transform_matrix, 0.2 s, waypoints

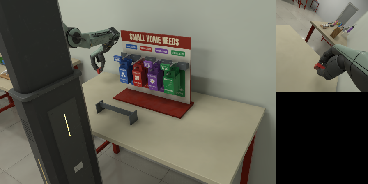R 251 -579 885, 0 1 -100, 96 28 0, 8, tips 20 43 148, 31 70 150, 8 70 149, -13 51 68. Base. Camera -966 440 1522, 58 -66 -47, -78 -62 -9
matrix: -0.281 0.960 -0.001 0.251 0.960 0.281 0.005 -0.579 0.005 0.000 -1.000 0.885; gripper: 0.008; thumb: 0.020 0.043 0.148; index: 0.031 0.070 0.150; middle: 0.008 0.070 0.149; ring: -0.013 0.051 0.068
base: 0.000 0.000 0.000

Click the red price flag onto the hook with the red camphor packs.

matrix: -0.239 0.971 -0.001 0.250 0.971 0.239 0.005 -0.575 0.006 0.000 -1.000 0.893; gripper: 0.000; thumb: 0.022 0.064 0.141; index: 0.029 0.059 0.146; middle: 0.007 0.061 0.145
